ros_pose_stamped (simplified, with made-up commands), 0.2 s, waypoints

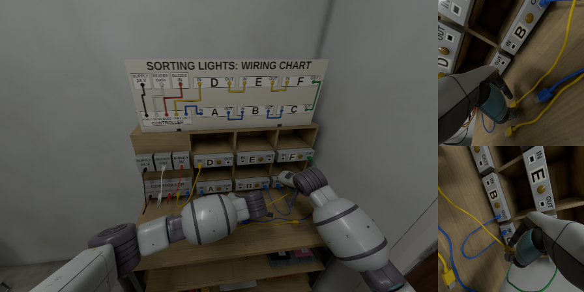R 748 -359 127, 28 -49 -82, 90 43 4, 3, tips 21 40 153, 24 72 155, 9 56 79. L 679 -36 29, -1 43 -90, -99 -14 -5, 14, tips 21 -34 153, 23 -82 155, 9 -55 93. Base. Head 0 29. Camera 157 0 694, 88 0 -48, 0 -100 0
right_pose: {position: {x: 0.7480, y: -0.3594, z: 0.1268}, orientation: {x: 0.513, y: 0.805, z: -0.141, w: 0.261}}
right_gripper: {position: 0.0035}
right_thumb: {thumb_x: 0.0215, thumb_y: 0.0404, thumb_z: 0.1531}
right_index: {index_x: 0.0244, index_y: 0.0724, index_z: 0.1551}
right_middle: {middle_x: 0.0091, middle_y: 0.0562, middle_z: 0.0793}
left_pose: {position: {x: 0.6787, y: -0.0358, z: 0.0287}, orientation: {x: -0.741, y: 0.635, z: 0.148, w: 0.161}}
left_gripper: {position: 0.0135}
left_thumb: {thumb_x: 0.0215, thumb_y: -0.0343, thumb_z: 0.1533}
left_index: {index_x: 0.0229, index_y: -0.0817, index_z: 0.1547}
left_middle: {middle_x: 0.0086, middle_y: -0.0546, middle_z: 0.0928}
base: {forward: 0.0000, left: 0.0000, turn_left: 0.000}
head: {pan: -0.001, tilt: 0.501}

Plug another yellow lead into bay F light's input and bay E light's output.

right_pose: {position: {x: 0.7481, y: -0.3595, z: 0.1268}, orientation: {x: 0.513, y: 0.805, z: -0.141, w: 0.261}}
right_gripper: {position: 0.0000}
right_thumb: {thumb_x: 0.0227, thumb_y: 0.0461, thumb_z: 0.1518}
right_index: {index_x: 0.0252, index_y: 0.0669, index_z: 0.1535}
right_middle: {middle_x: 0.0091, middle_y: 0.0562, middle_z: 0.0794}
left_pose: {position: {x: 0.6775, y: -0.0351, z: 0.0256}, orientation: {x: -0.740, y: 0.636, z: 0.147, w: 0.161}}
left_gripper: {position: 0.0138}
left_thumb: {thumb_x: 0.0216, thumb_y: -0.0340, thumb_z: 0.1533}
left_index: {index_x: 0.0226, index_y: -0.0821, index_z: 0.1547}
left_middle: {middle_x: 0.0086, middle_y: -0.0546, middle_z: 0.0929}
base: {forward: 0.0001, left: 0.0000, turn_left: 0.000}
